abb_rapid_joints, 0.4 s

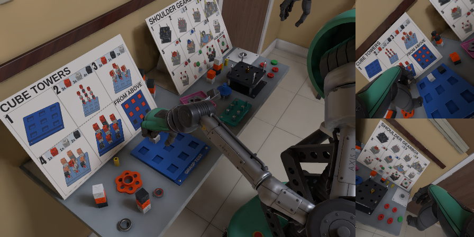R joints 92 73 -89 137 -126 65 -121, 431 -172 1034, 9 2 -100, 97 22 10, 40, tips 15 19 124, 21 74 125, 4 74 125, -12 75 122, -27 77 109. L joints -52 41 46 131 43 -51 21, 325 467 910, 11 4 -99, -96 -26 -12, 25, tips 15 -19 124, 15 -74 125, 6 -44 74, -10 -40 66, -21 -38 59. Torso joints 302. Camera -134 738 1519, 57 -41 -71, -58 -82 1
T_ROB_R: MoveAbsJ [91.8,73.5,-88.7,136.8,-126.3,64.5,-121.5], vmax, fine, tool0;
T_ROB_R: g_MoveTo 39.9;
T_ROB_R: Set_thumb [14.9,19.4,124.0];
T_ROB_R: Set_index [21.0,74.3,125.3];
T_ROB_R: Set_middle [4.0,74.2,125.1];
T_ROB_R: Set_ring [-12.4,75.4,121.7];
T_ROB_R: Set_little [-27.3,76.9,109.1];
T_ROB_L: MoveAbsJ [-52.2,41.1,46.4,131.4,43.5,-51.0,21.3], vmax, fine, tool0;
T_ROB_L: g_MoveTo 24.9;
T_ROB_L: Set_thumb [15.5,-19.1,124.1];
T_ROB_L: Set_index [15.3,-74.3,125.1];
T_ROB_L: Set_middle [5.8,-43.9,74.2];
T_ROB_L: Set_ring [-10.2,-39.9,65.8];
T_ROB_L: Set_little [-21.1,-38.5,58.5];
Set_torso [301.6];

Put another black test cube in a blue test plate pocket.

T_ROB_R: MoveAbsJ [91.8,73.4,-88.7,136.8,-126.3,64.6,-121.5], vmax, fine, tool0;
T_ROB_R: g_MoveTo 40.3;
T_ROB_R: Set_thumb [15.3,18.9,123.8];
T_ROB_R: Set_index [21.0,74.5,125.3];
T_ROB_R: Set_middle [4.1,74.5,125.2];
T_ROB_R: Set_ring [-12.4,75.2,121.7];
T_ROB_R: Set_little [-27.2,76.7,109.1];
T_ROB_L: MoveAbsJ [-49.7,27.2,60.7,122.6,68.7,-54.9,-15.6], vmax, fine, tool0;
T_ROB_L: Set_thumb [15.6,-19.1,124.1];
T_ROB_L: Set_index [15.2,-74.1,125.1];
T_ROB_L: Set_middle [5.7,-44.0,74.4];
T_ROB_L: Set_ring [-10.3,-39.9,66.3];
T_ROB_L: Set_little [-20.5,-38.5,58.9];
